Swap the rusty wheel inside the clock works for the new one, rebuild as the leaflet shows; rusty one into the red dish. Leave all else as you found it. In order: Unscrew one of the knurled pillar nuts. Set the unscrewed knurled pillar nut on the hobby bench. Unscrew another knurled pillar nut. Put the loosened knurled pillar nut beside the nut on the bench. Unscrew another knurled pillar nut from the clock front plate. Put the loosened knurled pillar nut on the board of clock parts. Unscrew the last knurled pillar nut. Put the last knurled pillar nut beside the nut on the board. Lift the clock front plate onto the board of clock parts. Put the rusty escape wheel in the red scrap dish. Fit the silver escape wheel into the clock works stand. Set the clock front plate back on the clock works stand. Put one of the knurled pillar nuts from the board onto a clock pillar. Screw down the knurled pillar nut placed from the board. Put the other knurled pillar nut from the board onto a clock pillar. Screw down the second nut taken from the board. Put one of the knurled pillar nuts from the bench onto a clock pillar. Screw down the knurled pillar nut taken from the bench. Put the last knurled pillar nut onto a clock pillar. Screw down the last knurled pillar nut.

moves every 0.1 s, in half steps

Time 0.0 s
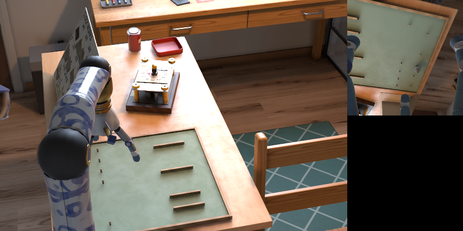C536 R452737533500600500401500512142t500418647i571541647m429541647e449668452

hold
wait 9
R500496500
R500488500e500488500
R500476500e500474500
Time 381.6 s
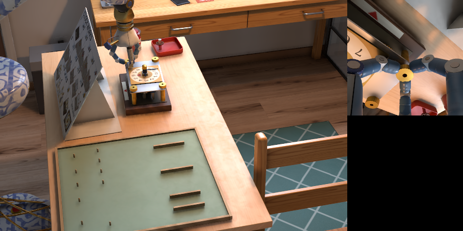C536 R453773703500600500477500597018t500483631i515507632m485509632e402663660

R501498498500620500500t500506497
R501498498500620500500
R501500498500620500500e488496524
R501500498500618500500i487497493m510492493
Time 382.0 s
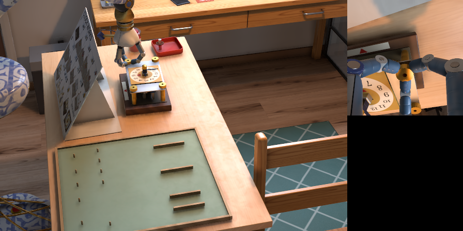C536 R453773704500600500562500578018t500483631i515507632m485509632e399662666

R501500496500620500500
R501500496499620502500
R501500496499620502500
R498500496500618500500
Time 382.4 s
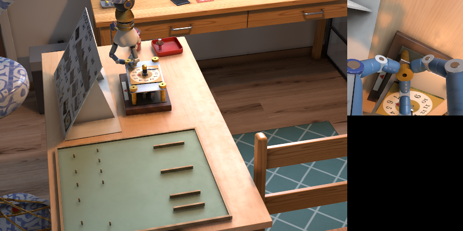C536 R453773703500600500600500500018t500483631i515507632m485508632e396661673

R498500496500620500500
R498500496500620500500
R498500496500620500500
R498500496500620500500
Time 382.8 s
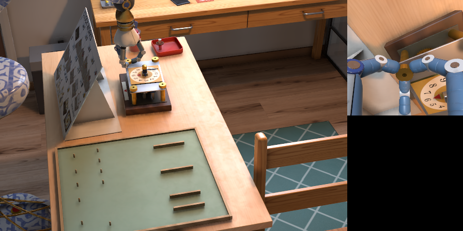C536 R453773703500600500562500421018t500483632i515507632m484508632e392662679

R498500496499618502500
R497500497499618502500
R497500497500618500500
R498500499500620500500
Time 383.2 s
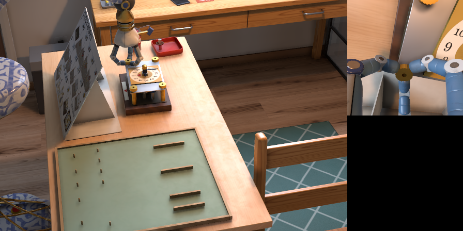C536 R453773703500600500478500402018t500482632i514507632m484508632e389664686

R498500499500620500500
R497500500500592500500
R499500502500544500500
hold
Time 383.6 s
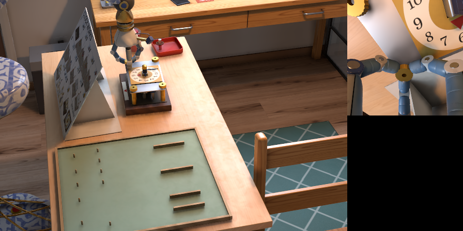C536 R453773703500600501423500436018t500483632i514508632m484508632e386665690

hold
Rt500505497i491497495m509495494
R500500500499488502500t500502499i497499498m503498498
R499498502500446500500t500499500i501500500m499500500
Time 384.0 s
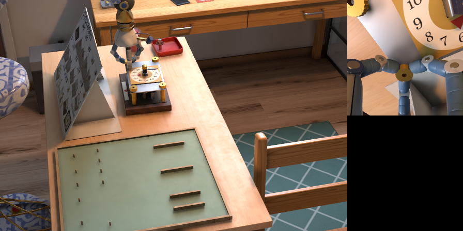C536 R453773703500600501425500433019t500482632i514508632m483508633e386666690

R499498502500404500500t500498500i501500500m499501500
R498498499500384500500t500498500i501500500m499501500
R498498499500382500500t500498500i501501500m498501500
R498496499500382500500t500495500i506503500m496503500
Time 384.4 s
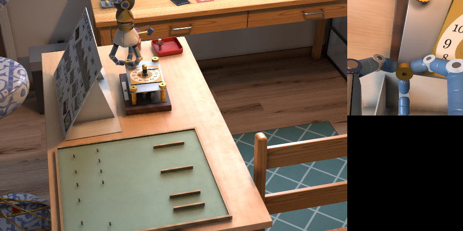C536 R453772703499600500495500400023t500480632i516509633m482509633e389663685

R500496500501380498500t500495500i507504499m497503500
R500498500501382498500t500497500
R500498500500380500500i502501500
R501498498500380500500m500501500
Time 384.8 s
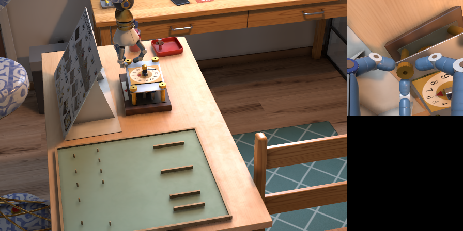C536 R453772703500600500575500434034t500475632i522513632m479512633e392661678

R500500500500382500500
R500500500500382500500
R500500500500380500500
R500500500500382500500
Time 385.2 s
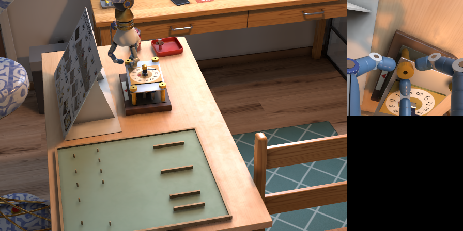C536 R453772703501600500598499517033t500475632i522512633m479512633e396661671

R498500499499382502500
R498500499499382502500
R500500500502382501500
R500500500502380501500
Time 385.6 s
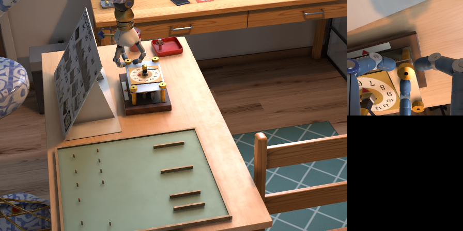C536 R453772703500600500548500588033t500475632i522512633m479512633e399662665

R500498500500382500500
R499500502500380500500
R500500500500380500500
R501500498500382500500
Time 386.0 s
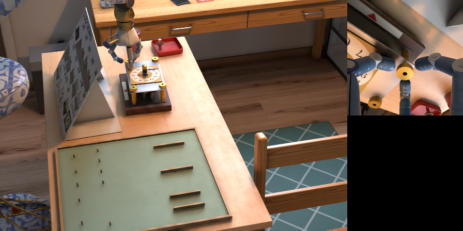C536 R453772703500600500461500592033t500475632i522512633m479512633e403664658

R498500499500382500500
R500502500501382498500
R501502498501382498500
R500504500500380500500
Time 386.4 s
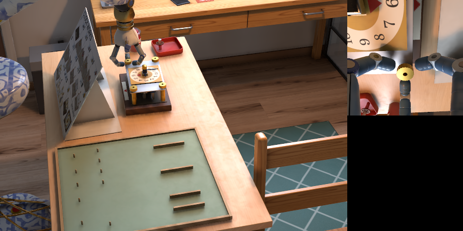C536 R453772703500600500404500528033t500475632i522512633m479512633e406667652

R500502500500388500500
R500502500500430500500
R498500499500476500500
hold
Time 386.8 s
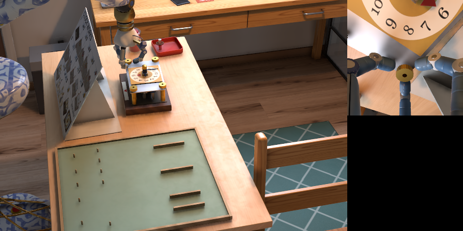C536 R453773703500600500403500474033t500475632i522512633m479512633e408670649

hold
Rt500503501i497499500m503498500
Rt500505501i495498500m505497500
hold
Rt500504500i496497500m505497500
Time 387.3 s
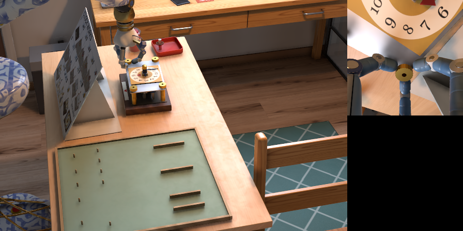C536 R453773703500600500403500475025t500480633i518511633m483510633e408670649

Rt500504500i496497500m505497500
Rt500499500i496497500m500500499
R500500500500508500500t500498499i495497500m500500499
R500500500500550500500t500503497i496498497m506497496
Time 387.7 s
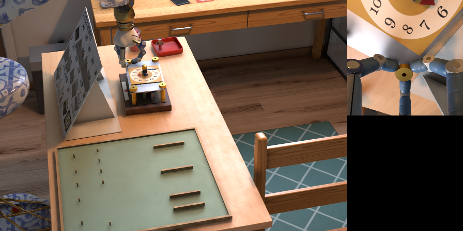C536 R453773703500600500403500477022t500480633i515508633m483510633e408670649

R500500500500594500500t500507496i493496494m510494494
R502500501500614500500t500508496i491496493m512493493
R500498500500620500500t500507496i490496492m511492492
R503498500500622500500t500508496i488495492m512491492e488486524
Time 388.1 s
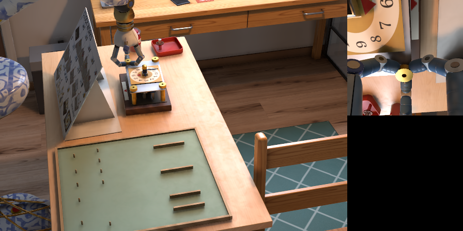C536 R453773703500600500415500552019t500482632i515507632m486510632e405666654

R503498500500622500500t500507496
R501498498500620500500
R503498497500618500500i488496493
R503498497499620502500
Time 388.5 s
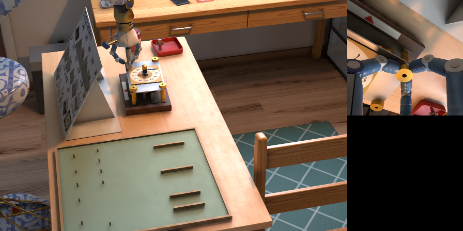C536 R453773704500600501489499599018t500483631i515507632m486510633e402663660

R503498497499620502500
R503498497500620500500
R501498496500620500500
R501498496500618500500
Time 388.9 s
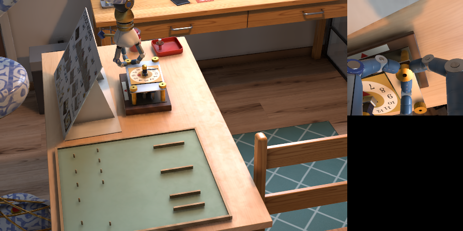C536 R453773704500600500571500571018t500483631i515507632m486511633e399662667

R501498496500620500500
R500498494500620500500
R501500496499618502500
R500500497499618502500
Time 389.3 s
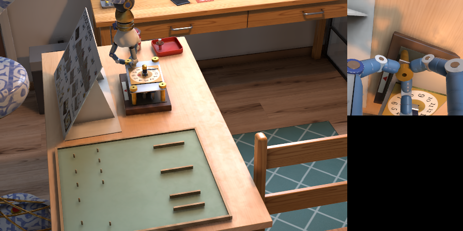C536 R453773703500600500599500489018t500482632i515507632m487510632e395662674

R498500496500620500500
R498500496500620500500
R498500496500620500500
R497500497500618500500
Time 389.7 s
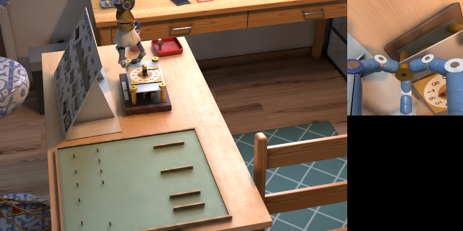C536 R453773703500600500553500415018t500482632i515507632m487510632e392662681

R497500497500618500500
R498500499500618500500
R498500499499620502500
R498500499499620502500
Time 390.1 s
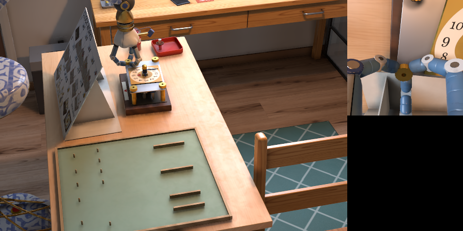C536 R453773703499600500466500406018t500482632i515507632m487510632e388664687

R500500500500610500500
R500500500498568499500
R500500500498526499500i488497493m510490491
R500500500500504500500t500506496i490498494m509491492
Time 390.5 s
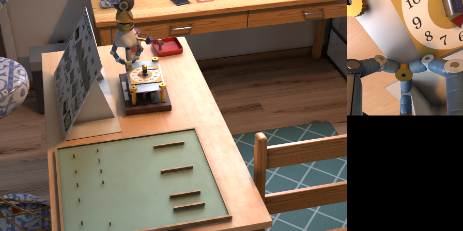C536 R453773703500600500423500436018t500482632i514507632m486510633e386666691

Rt500505497i492499496m507492494
Rt500506497i491497495m509492493
Rt500509495i488495492m513490490
R502500501i487495492
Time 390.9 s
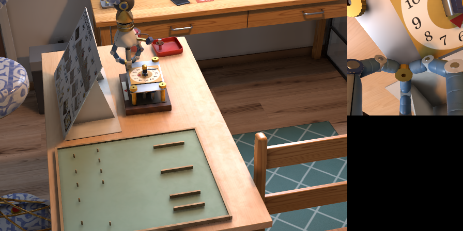C536 R453773703500600501423500436018t500482632i514508632m486509632e386666691

R506500502
R510500503t500510494i487494491m515489488
R518500507t500510493i485492489m516487486
R523498509t500511493i484491487m519486484
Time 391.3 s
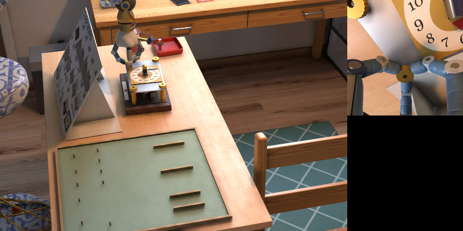C536 R454773704499600500423500436018t500485631i513509632m485511633e387667691

R528498510i483490486m519485483
R528500508i483490487m520485483
R526498506
R528498508i484492488m521486483
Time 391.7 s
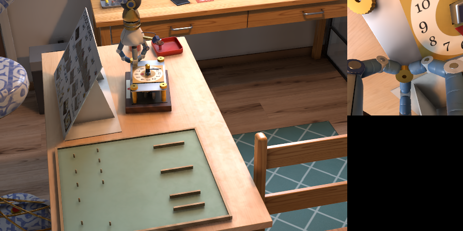C536 R459773706499600500423500436017t500484631i512508631m484510633e389671691

R529500506m521487483
R529498506
R529498506
R527498505
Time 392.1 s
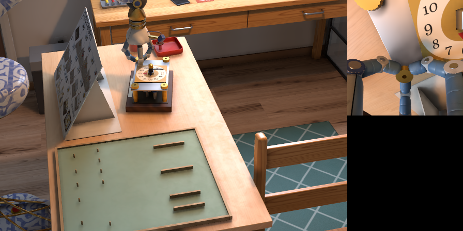C536 R464773708499600500423500436017t500485631i512508631m483510633e392675691

R527498505
R527498505
R526498504
R519500503i485492489m522488482
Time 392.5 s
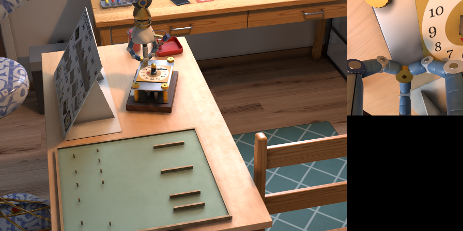C536 R468773709499600500423500436017t500485631i512508631m483510633e395679690

R506498500
R497498497
hold
R498498496t500509494i487494491m520489484
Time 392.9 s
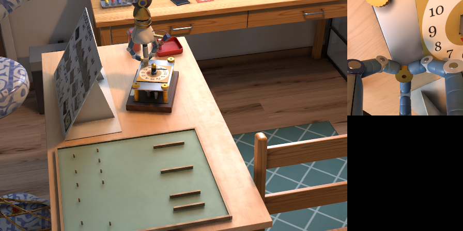C536 R468773709500600501423500436017t500484631i512507631m484510632e395679690

Ri486494490m521489483
Rt500511493i485494490m523488481
Rt500509495i488495493m518491487
R500498497500498500500t500503499i496498498m507496497
R500498497500488500500t500499500i500501500m500500501
R498498499500448500500t500499500i501501500m499501500
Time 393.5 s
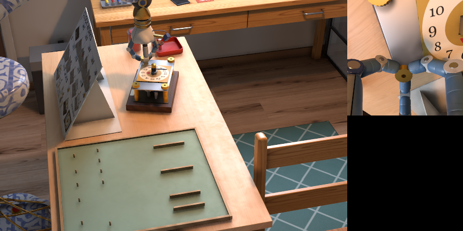C536 R468773709500600500426500433019t500482632i513507632m483510633e395679690

R500500500500404500500t500499499i501501499m499501499
R498498499500384500500t500498499i502501499m499502499
R498496499500382500500t500495500i506504500m496503499
R498496499500382500500t500495500i506504501
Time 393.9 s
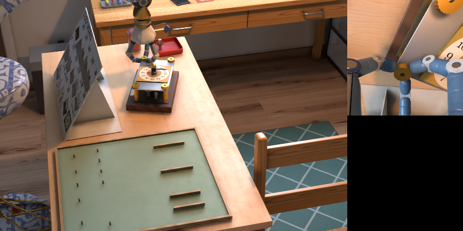C536 R468773708500600500495500400025t500478632i516509631m481511633e397677686

R498498499500380500500t500495500i505503501m498501500
R500500500500380500500t500498500
R500498500502380501500t500500501
R500498500502380501500i501501500
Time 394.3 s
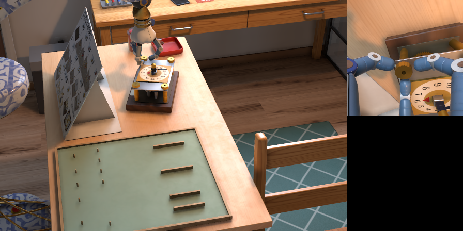C536 R468772708500600500575500434033t500474632i520511632m479513633e399675681

R500498500501382498500
R499500502501382498500t500501500
R499500502500380500500
R500500500499382502500
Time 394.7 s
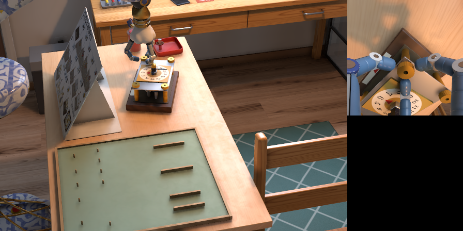C536 R468772709500600500598499518033t500475633i521512632m479512633e402674676

R500500500500382500500
R500500500500382500500
R500498500500382500500
R500500500500382500500
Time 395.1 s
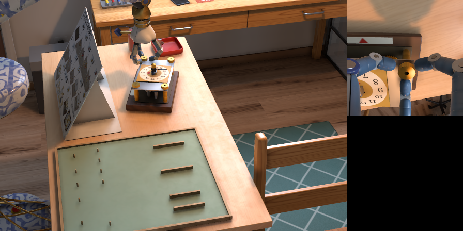C536 R468772709500600500548500588033t500476633i521512632m479512633e404674671

R500500500500380500500
R499500502500380500500
R499500502500380500500
R498500499500382500500
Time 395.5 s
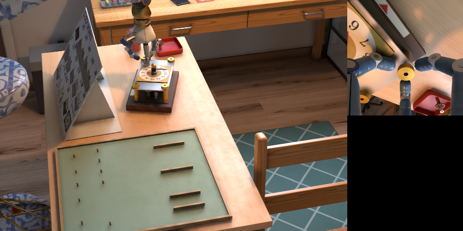C536 R468772709500600500462500592033t500476633i521512632m479512633e407676667

R498500499500382500500
R500502500500382500500
R500502500500382500500
R499502502500382500500
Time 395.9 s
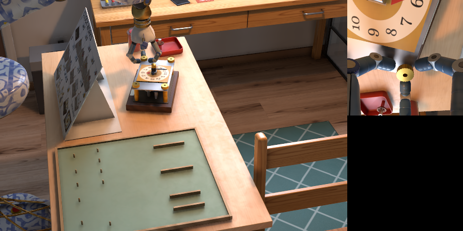C536 R468773709500600500404500528033t500476633i521512632m479512633e409678662

R499502502500388500500
R500500500501432498500
R499500502501476498500
R500500500500496500500
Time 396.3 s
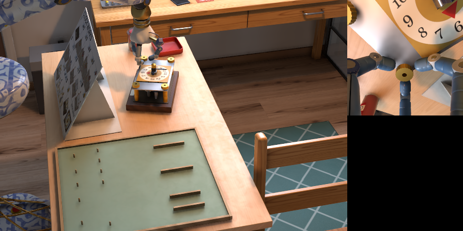C536 R467773709500600500403500475033t500476633i521512632m479512633e410679660

Ri501500501
hold
Rt500503500i499499501m502498500
R498498499t500505500i496497500m504497500
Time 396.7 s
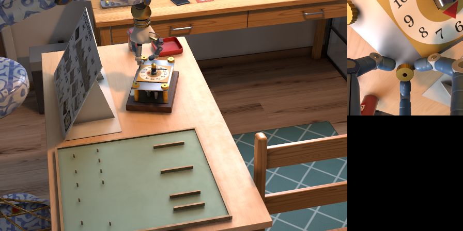C536 R467773709500600500403500475032t500476633i521512632m479512633e410680660

R500496497
Rt500504500i496497500m504498500
Rt500503500i496498500m504498500
Rt500499500i496498500m502499500
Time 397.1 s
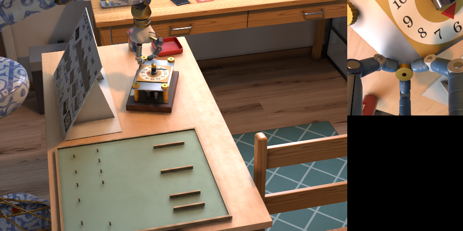C536 R467773709500600500403500475022t500481633i516509633m483510633e410679660

R500500500500508500500i496498500m500500499
R500500500500550500500t500502498i498499498m503498498
R500500500500594500500t500506497i494497495m508495495
R500500500500616500500t500509496i490495493m511493493
